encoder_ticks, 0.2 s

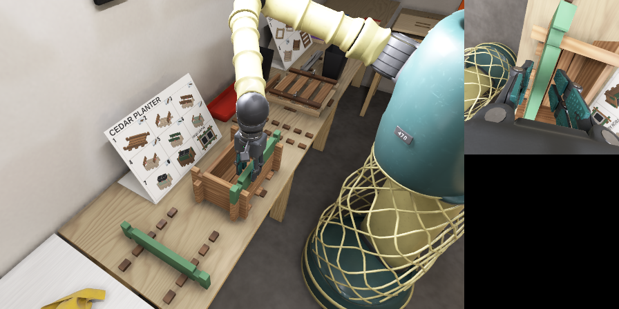R joints 113 44 62 120 99 73 34, 628 -141 170, -1 0 -100, 59 -80 0, 39. Torso joints 693. Camera 915 410 854, -27 -65 -71, -92 38 0
3335,2552,2757,3414,3179,2874,2433,39,693

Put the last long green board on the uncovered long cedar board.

3356,2550,2769,3406,3203,2892,2408,46,693
